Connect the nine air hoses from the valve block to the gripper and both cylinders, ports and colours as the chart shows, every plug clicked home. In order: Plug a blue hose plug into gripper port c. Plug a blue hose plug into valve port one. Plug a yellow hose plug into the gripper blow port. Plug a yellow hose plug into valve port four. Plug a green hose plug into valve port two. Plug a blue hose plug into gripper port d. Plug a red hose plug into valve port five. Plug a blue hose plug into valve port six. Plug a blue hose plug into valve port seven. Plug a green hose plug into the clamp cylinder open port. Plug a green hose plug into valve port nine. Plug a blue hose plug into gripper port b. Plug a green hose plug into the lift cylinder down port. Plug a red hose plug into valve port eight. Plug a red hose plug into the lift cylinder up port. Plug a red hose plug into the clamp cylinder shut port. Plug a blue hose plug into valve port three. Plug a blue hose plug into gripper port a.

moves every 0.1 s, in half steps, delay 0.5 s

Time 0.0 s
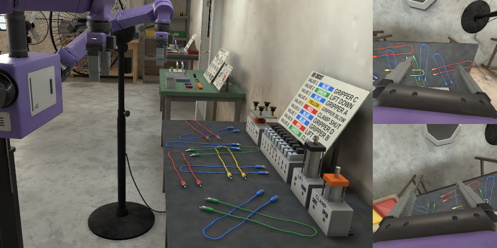C518 R437550508499600501507499600094e370502458 L476553618500600499506501600094e405520658

hold
R500496500 L500494500
R500484500e500484500 L500484500e500484500
R500466500e500466500 L500466500e500466500
R500448500e498450501 L499448498e500450500
R497438500e498444504 L497438500e500442497
R497438500e498444504 L500438500e499442496
R500440500e498446501 L500440500e500444497
R500444500e500448500 L500444500e500446500
R500448500e500448500 L500448500e500448500
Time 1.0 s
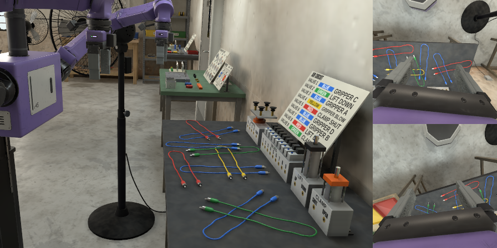C518 R438548508499600501507499600094e370499458 L476550618500600499506501600094e405518658

R500450500e500448500 L500450500e500450500
R500452500e502450499 L500452500e501450502
R500460500e502450496 L500460500e501454504
R500474500 L500476500
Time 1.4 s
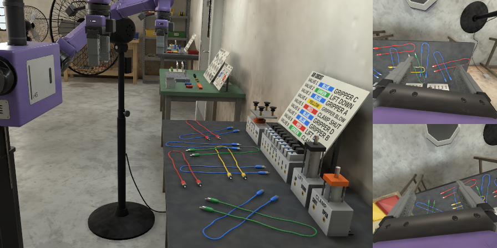C518 R437537508499600501507499600094e370490458 L476540618500600499506501600094e405508657

R500490500
hold
L500498500
hold
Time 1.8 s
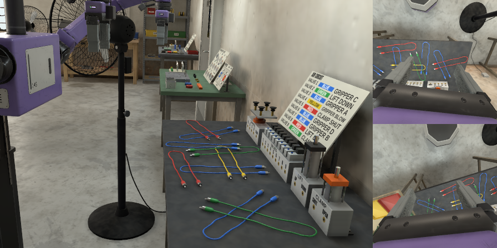C518 R437528508499600501507499600094e370481458 L476531618500600499506501600094e405499657

hold
hold
L500500500
L504504502502504499500
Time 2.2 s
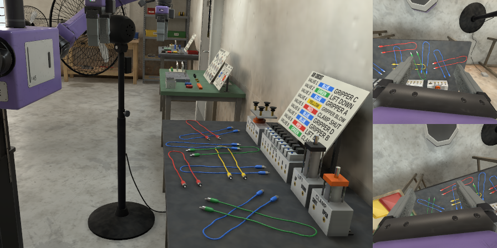C518 R437525508499600501507499600094e370477458 L476528618500600499506501600094e405495658

L508512504502510496500
L512522506505518494500
L518530507507526490500e498506511
L523538508509534486500
L528544507511544484500
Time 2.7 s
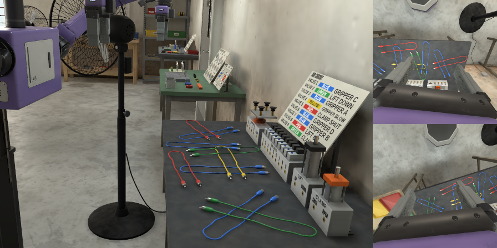C518 R437525508499600501507499600094e370477458 L476528618500600499506501600094e405495658

L531552504511550482500e495514516
L536558501514558479500
L536564495515564476500e493516520
L536566488515572474500
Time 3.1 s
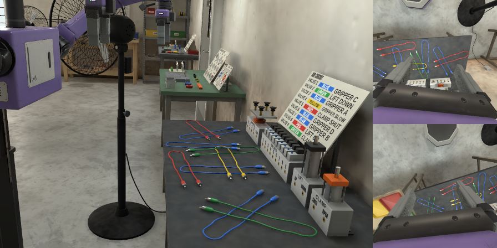C518 R437525508499600501507499600094e370477458 L478531619503600501515499599094e405496659

L537566480516580471500e490522527
L534566469515586466500e489524528
L532564456515592464500
L527558442516596458500e486530531
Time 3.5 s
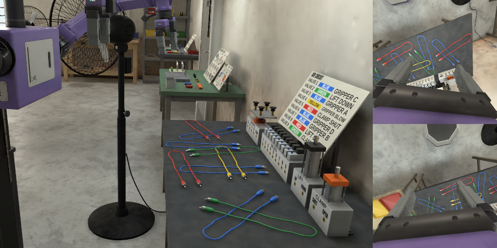C518 R437525508499600501507499600094e370477458 L484541620516598506546487588094e405498662

L523548433517600452500
L518532424518602444500e478532531
L513510418520602433500
L509484416523602420500e472534533
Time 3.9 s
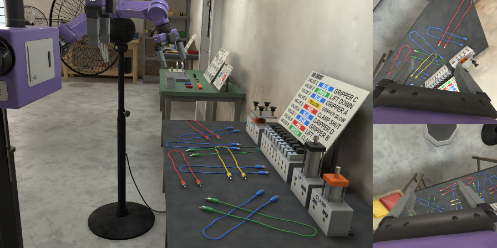C518 R437525508499600501507499600094e370476458 L490553616535593502577469556094e404502666

L505454416528602407500
L493428420535602394500
L477408425541600382500e462544536
L454402432547598373500
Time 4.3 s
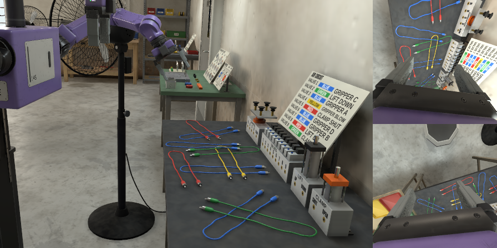C518 R437525508499600501507499600094e370476458 L494561605557581484582443502094e402507671

L428410437555596369500
L402436446560592370500e460546530
L385470456567590375500e460546527
L374512469571586382500
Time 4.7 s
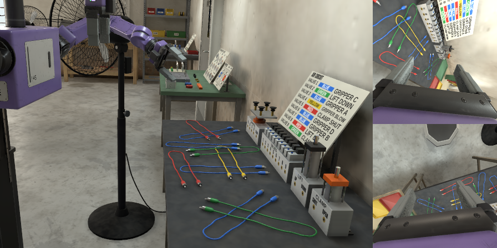C518 R437525508499600501507499600094e370476458 L495553592575549454526416453094e397514676

L371554484578584387500
L375588503581582395500e463550518
L388616524584580402500
L406636545587574410500
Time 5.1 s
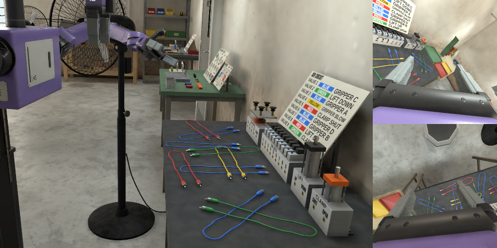C518 R437525508499600501507499600094e370477458 L483539581563514423438450440094e390521682

L427644567591570417500
L447644587591564427500
L468638604591560435500
L486626615590554443500
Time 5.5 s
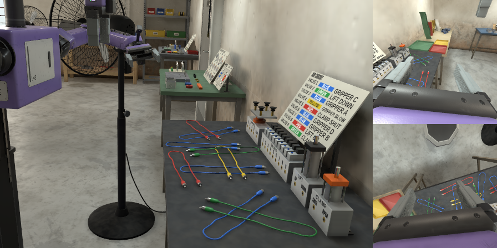C518 R437525508499600501507499600094e370476458 L462548579530522407407526476094e384529686

L502610623587548450500
L512590626583540458500
L518570624578534464500
L521552619573528471500
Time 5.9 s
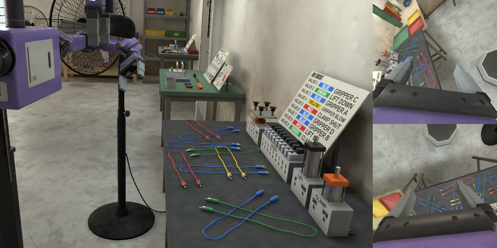C518 R437525508499600501507499600094e370477458 L450568588514553416428563529094e378538688

L523538610568522474500e489520498
L521524599559518479500
L521514584551514482500
L515508571542510486500e493514498
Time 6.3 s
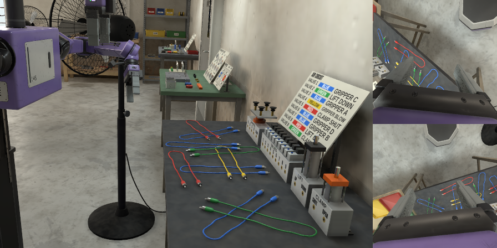C518 R437525508499600501507499600094e370477458 L449590610516586452468551580094e374545688

L513502555533506490500
L509500538522504493500
L506498521
L503500510506500498500
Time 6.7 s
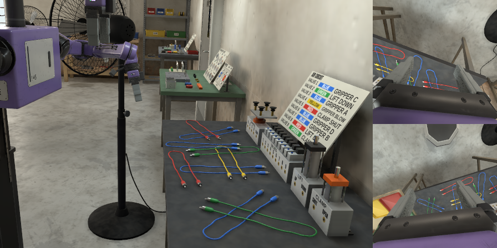C518 R437525508499600501507499600094e370476458 L452596628525595483486521597094e372549688

hold
hold
hold
B502500498
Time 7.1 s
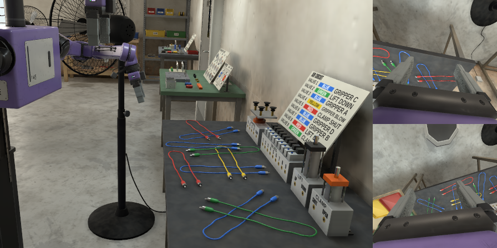C518 R437525508499600501507499600094e370476458 L454597637531595500491503600094e371551688

B509500488
B522499473
L505502496 B535499456
R512506493 L512504493501502502500 B546498444
R514506492 B554497434
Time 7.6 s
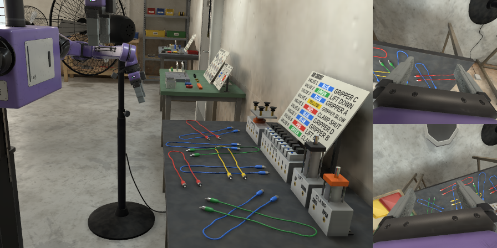C518 R437525508499600501507499600094e370476458 L454597637531595501491502600094e370551688

R505502494 L506500495 B559496426
B561496425
B559496427
B555496433
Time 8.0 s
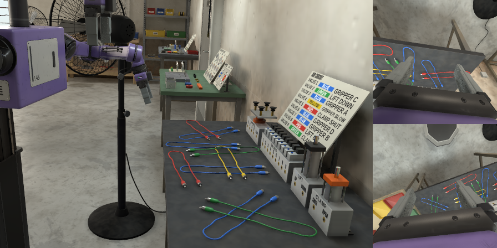C518 R439525503500600501512499599094e371476455 L463597632532595499496502600094e387551684

B547497442
B537498457
B525499472
L492496506 B512499487
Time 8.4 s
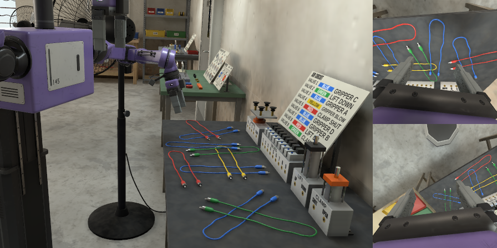C518 R452525478499600501534499594094e373476448 L503597598530595493519502598094e436550669

R494496509 L492496509 B508500504
R494496509 B516500521
B530501537
L512506499501498502500 B542501552
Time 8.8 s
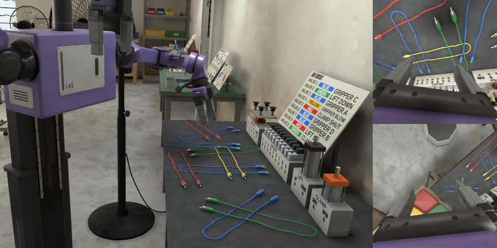C518 R457526456499600502549499587094e374476441 L528597566528595488535501594094e473550648

R521508492 B551503564
B558503572
L499502506 B561504576
B561504575
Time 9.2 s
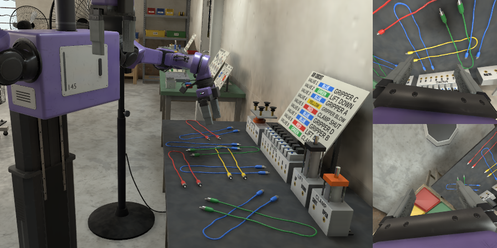C518 R459525455500600501549499587094e379476438 L531596565529595487535502594094e478551646

B557504572
B550503562
B541502551
L496496498 B530502536
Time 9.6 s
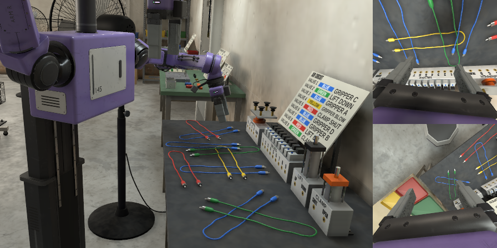C518 R493526457499600502534499594094e414476428 L544597578530595493518501598094e477551649

B516501519
R489496498 L493496498
L495496496
hold
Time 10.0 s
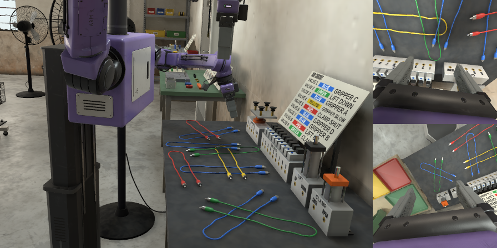C518 R529526470499600501515499599094e457476425 L554597598531595499498501600094e474551653

hold
hold
hold
L498500501
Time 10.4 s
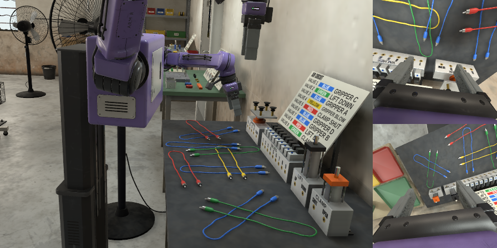C518 R541526475499600501508499600094e472476425 L557598605530595501491502600094e473551655

hold
hold
hold
hold
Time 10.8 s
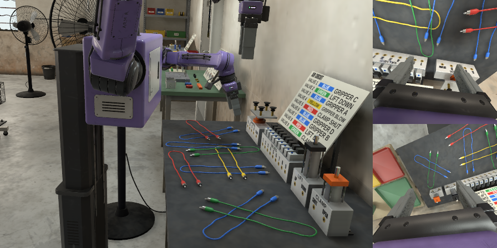C518 R539525474499600501508499600094e472476425 L557597604531595501491501600094e474550655

hold
L501512502500502500460
L501528502500504500460
L504552505501506502460
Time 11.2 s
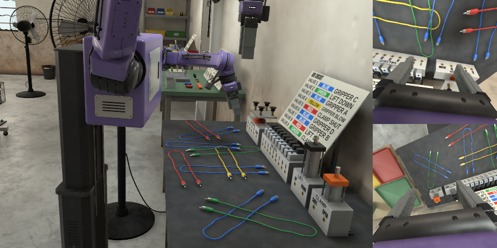C518 R539525474499600501508499600094e472476425 L557597604531595501492501600094e474550655

L508570507500506503473
L510584510500508503500
L512592509500510503500
L509592508500510503500
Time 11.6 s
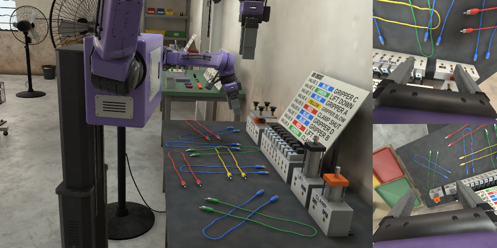C518 R539525475499600501508499600094e472476425 L557598604531595501492501600077e474550655

L509586508498510501500
L508570507498508501500
L507552502
L503530500500504500500
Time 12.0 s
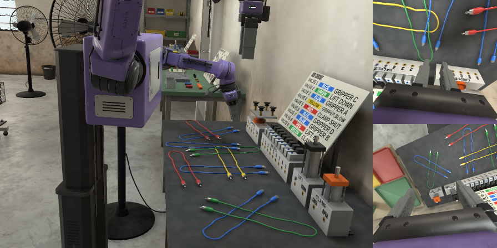C518 R539525474499600501508499600094e472476425 L558608605529596500495501600027e475549655

hold
L500502500
hold
hold
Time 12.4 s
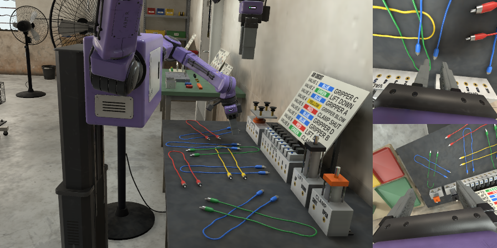C518 R539525475499600501508499600094e472476425 L560623607528596498501501600027e483536654

hold
L500504500
L500510500
L500512500
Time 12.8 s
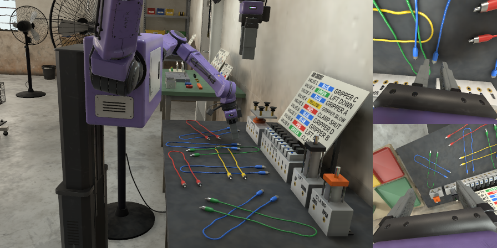C518 R539525474499600501508499600094e472476425 L560627607528596498503501600027e488532653

L500514500
L500512500
L500512500
L500510500
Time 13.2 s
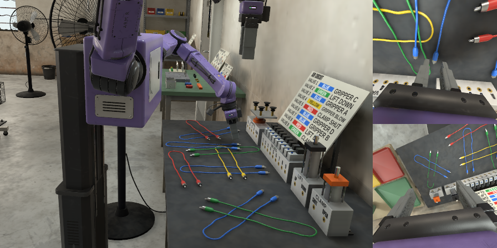C518 R539525474499600501508499600094e472476425 L560627607528596498503501600027e488532653

L500512500
L500512500
L502512499
L502512499
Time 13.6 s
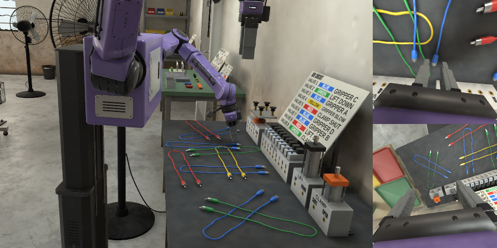C518 R539525474499600501508499600094e472476425 L560630607528596498503501600027e490531652

L502512499
L500512500
L500512500
hold
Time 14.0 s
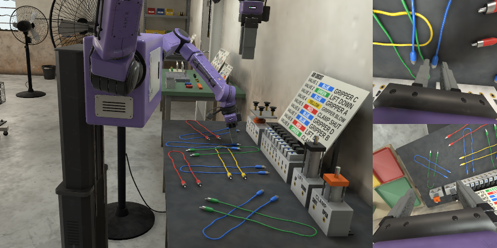C518 R539525475499600501508499600094e472476425 L560631607528596498503501600027e492530651

L498506501
hold
L500502500
L500504500
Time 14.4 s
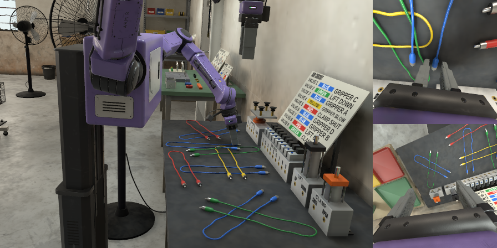C518 R539525474499600501508499600094e472476425 L561634607528596498503501600027e494529650

hold
L500504500
hold
L500502500
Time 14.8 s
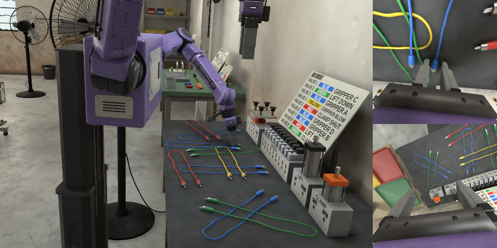C518 R539525474499600501508499600094e472476425 L560635607528596498503501600027e495529650

L500502500
hold
L500502500
L500502500
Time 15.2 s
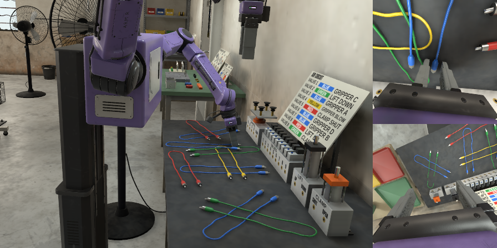C518 R539525474499600501508499600094e472476425 L560635607528596498503501600027e495529650

L500504500
hold
hold
L500500500
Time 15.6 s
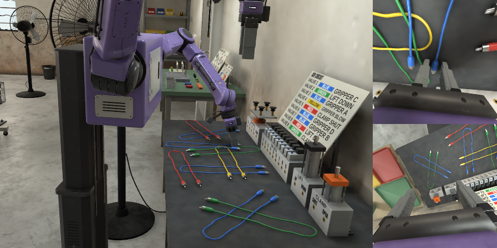C518 R539525474499600501508499600094e472476425 L560636607528596498503501600027e496529650

hold
hold
hold
hold
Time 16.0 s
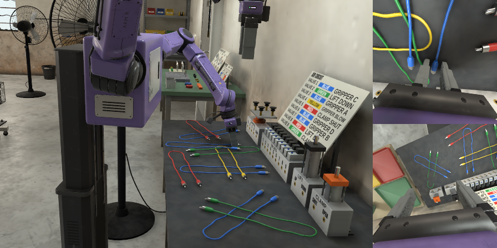C518 R539525474499600501508499600094e472476425 L560636607528596498503501600027e496529650

hold
L500500500500500500473
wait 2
L500498500
hold
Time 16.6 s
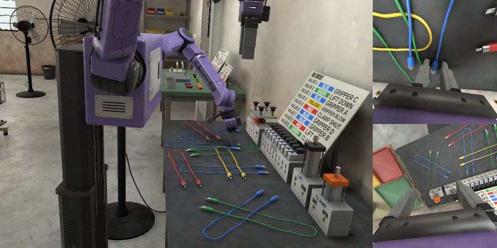C518 R539525474499600501508499600094e472476425 L560636607528596498503501600027e496529650

hold
hold
hold
hold
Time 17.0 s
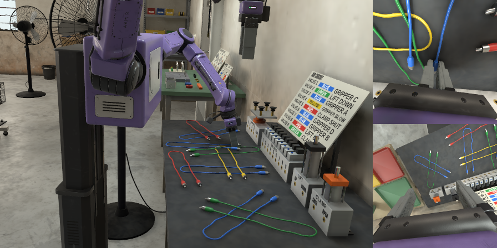C518 R539525474499600501508499600094e472476425 L560636607528596498503501600012e496529650

hold
L500490500
L502480499
L507468502500498500500
L516464508500494500500
L532468516500490500500
